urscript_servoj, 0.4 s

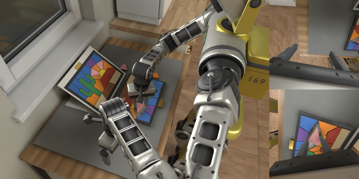R joints 44 3 -76 99 -135 104 145, 304 63 66, 0 0 -100, 87 49 0, 38. L joints 57 90 -68 132 -98 82 33, 296 341 170, 1 0 -100, -18 -98 0, 110. Torso joints 473. Base. Camera 132 637 839, 22 -63 -75, -94 -33 0
servoj([0.7753, 0.0441, -1.3260, 1.7228, -2.3563, 1.8227, 2.5261]) # right
rq_move(166) # right
servoj([0.9912, 1.5633, -1.1831, 2.2998, -1.7067, 1.4248, 0.5682]) # left
rq_move(0) # left
set_torso([0.473])
set_base([0.000, 0.000, 0.0000])

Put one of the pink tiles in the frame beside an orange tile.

servoj([0.7668, 0.0022, -1.3468, 1.6607, -2.3776, 1.7885, 2.5242]) # right
rq_move(175) # right
servoj([0.9909, 1.5637, -1.1832, 2.2994, -1.7062, 1.4238, 0.5675]) # left
